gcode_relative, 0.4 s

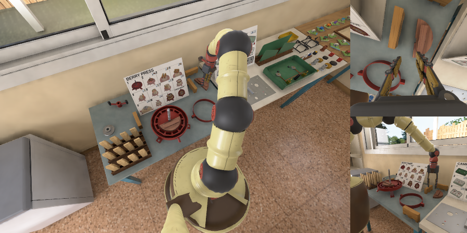R 648 -334 868, -1 1 -100, 42 -91 -1, 46. Base. Camera 40 162 1707, 43 -18 -88, -38 -93 0

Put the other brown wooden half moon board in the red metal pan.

G91 G1 X21.5 Y-31.0 Z-20.0 A0.3 B0.3 C-6.5 S45.5
